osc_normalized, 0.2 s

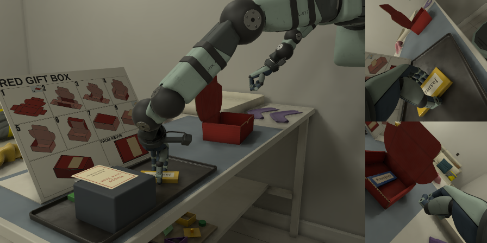R 463 -194 922, -2 17 -98, 96 28 3, 0, tips 29 55 86, 17 35 53, 4 34 54, -8 32 49. L 436 477 797, 1 0 -100, -49 87 -1, 49, tips 14 -6 105, 18 -68 106, 3 -67 105, -11 -66 102. Base. Camera -49 1101 1123, 54 -81 -23, -83 -56 1

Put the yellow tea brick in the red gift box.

[0.000, 0.000, 0.000, 0.000, 0.000, 0.000, 1.00, 0.000, 0.000, 0.000, 0.000, 0.000, 0.000, 0.000, 0.000, 0.000, 0.000, 0.000, 0.000, 0.000, 0.000, 0.000, 0.000, 0.000, 0.000, 0.17, 0.000, -0.076, -0.006, 0.000, 0.038, -0.002, -0.002, 0.019, -0.003, -0.003, 0.010, 0.001, 0.000, 0.000, 0.000]
